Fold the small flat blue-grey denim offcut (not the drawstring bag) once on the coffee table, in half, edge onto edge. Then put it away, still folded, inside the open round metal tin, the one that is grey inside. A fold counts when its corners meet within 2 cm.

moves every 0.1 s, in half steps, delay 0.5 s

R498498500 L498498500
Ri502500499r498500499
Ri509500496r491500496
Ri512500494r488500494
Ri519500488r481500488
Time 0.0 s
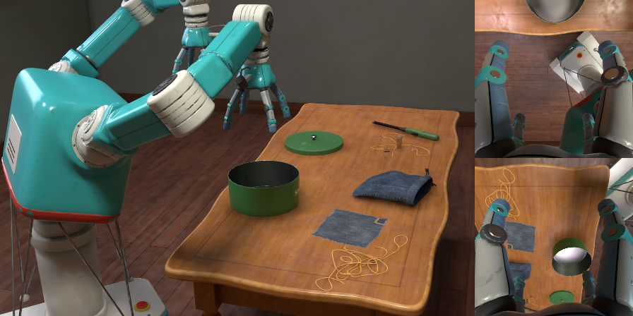C521 R505611584500600499458500591126t500427623i572500623m500572623r428500623e470582526 L469605673500600499542499409126t500573623i573500623m500427623r427500623e426566729

Ri515500490r485500490
Ri511500492r489500492
Ri507500495r493500495
hold
Rt500501500m500499500
R506502503500504500500t500509500m500491500 L496496504
R517512510500510500500t500512500m500488500 L493496511
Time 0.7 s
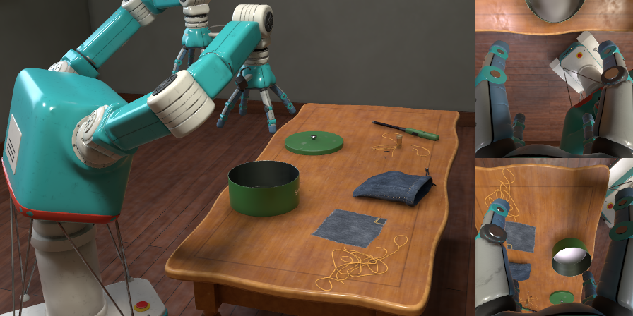C521 R505611584499600499458500591126t500427623i587500616m500572623r413500616e470582526 L469605673500600499542499409126t500573623i573500623m500427623r427500623e426566729

R532526522498518502500t500511500m500489500 L488498523
R547538531498526502500t500508499m500490499 L480498532
R556546536498532502500t500506500m500489500 L478496538
R558548538498534502500t500505500m500489500 L478496540
R558548538498534502500t500506500m500488500 L477498542
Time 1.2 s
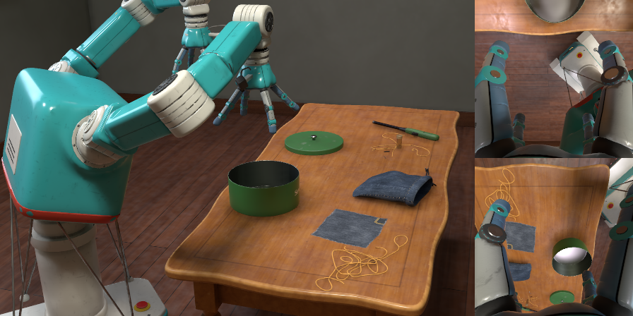C521 R505611585499600499459500591126t500430623i595500610m500570624r405500610e470582526 L469605673500600499542499409126t500573623i573500623m500427623r427500623e426566729

R558548538500534502500t500507500m500489500 L475498542
R558550536500534502500t500508500m500489500 L476496540
R558550536498534502500t500508500m500488500 L476496540
R558548538498534500500t500508500m500488500 L478496540
R558548538498534500500t500507500m500487500 L477496542e470502533
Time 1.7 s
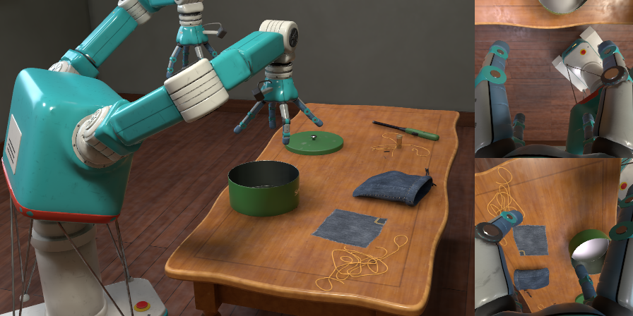C521 R517621592497600498479502598096t500444623i595500610m500554623r405500610e478578536 L465605681500600499542499409126t500573623i573500623m500427623r427500623e422566738

R558548536498534502500t500511500m500487500 L478498540e468502533
R558548538498534502500t500512500m500489500 L476498540
R556548536498532502500t500512500m500494500 L478498538
R551542534498528502500t500513500m500496500 L480496536
R539532526500522500500t500503499i501500499m500493498r499500499 L483496526
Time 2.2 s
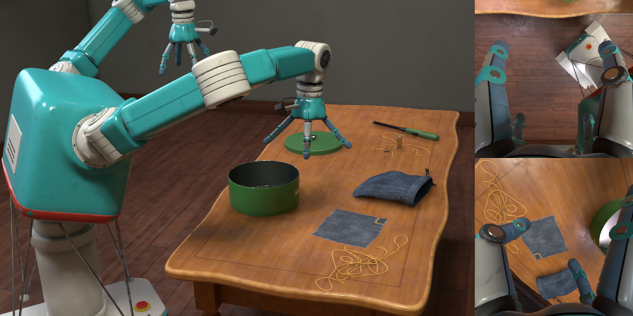C521 R535637604493600497515504599066t500456623i595500610m500535624r405500610e489579552 L458605694500600499542499409126t500573623i573500623m500427623r427500623e415568749

R524520517500516498500t500512495i499500501m500480491r501500501 L488496517
R511508507t500503499i501500499m500497499r499500499 L493496509
R504500502500502500500t500511497i500500499m500490495r500500499
Rt500498503i502500498m500510504r498500498
Rt500499502i503500497r497500497
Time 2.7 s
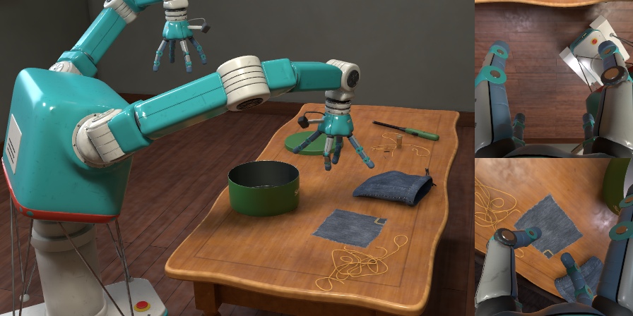C521 R551652614490599497544508589036t500472623i595500610m500522624r405500610e499587572 L453605704500600499542499409126t500573623i573500623m500427623r427500623e407569757

Ri502500498r498500498
Ri502500498r498500498
hold
R498492498i502500498r498500498 L498494498
Rm500501500
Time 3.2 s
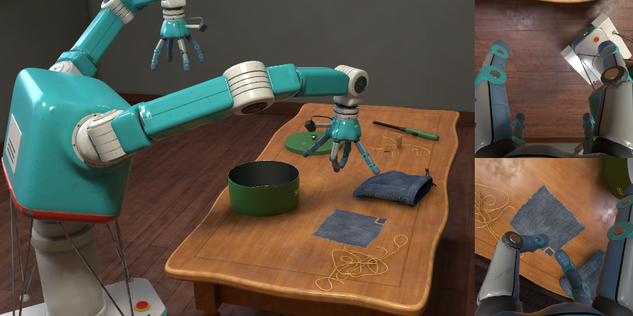C521 R554655616489599497551508586015t500483621i593500611m500511619r407500611e500590577 L451605707500600499542499409126t500573623i573500623m500427623r427500623e405570759

Ri502500498r498500498
Ri502500498r498500498
Ri502500498r498500498
hold
R498494500 L498504500e512520505
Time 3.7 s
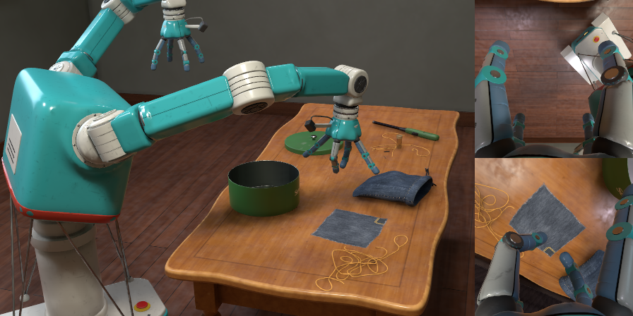C521 R554654616490599497551508586027t500479623i592500612m500520623r408500612e500590576 L451604707500600499542499409126t500573623i573500623m500427623r427500623e405570759

Re498500500 L500514500e527544511
R500494500e500504498 L500522500500500502500e535560512
Re501512494 L500526498e535566510
R498496498e501518492 L500532500e533570510
Re501520490 L500532500e533570508
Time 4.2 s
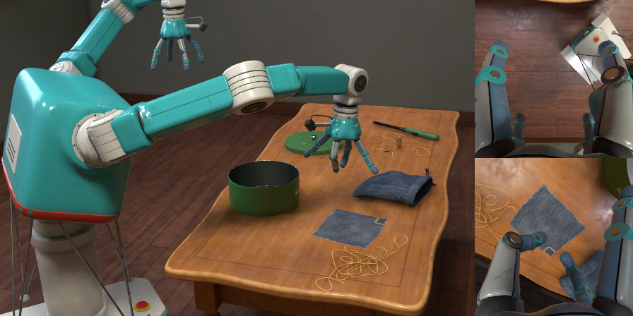C521 R554654616490599497551508586028t500479623i590500614m500521623r410500614e500590576 L451604707500600499542499409126t500573623i573500623m500427623r427500623e405570759

R498494500e503520492 L498530498e532566503
Re503520494 L496528498e530562503
R498498500e502518496 L496522500e528554503
R498498500e502512498 L496514500e518536502
R498498498e500508500 L496506498500500498500e508516501
